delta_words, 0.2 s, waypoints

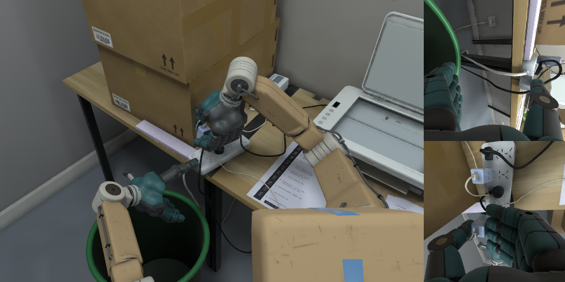R -13 747 788, -31 94 16, 56 32 -76, 23, tips 0 -55 181, 43 -6 174, 14 -6 174, -14 -6 174, -43 -6 174. L -109 920 734, 66 51 54, 39 -86 33, 156, tips 0 96 180, 43 -93 183, 14 -93 183, -14 -93 183, -43 -93 183. Camera 1632, -1 69 72, 100 1 0

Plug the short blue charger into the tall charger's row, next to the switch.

R left 10 down 7 away 13 tipaway 1 close 15t500526498i500489493m500489493r500489493l500490493 L left 2 down 4 near 1 tipaway 0t500501500
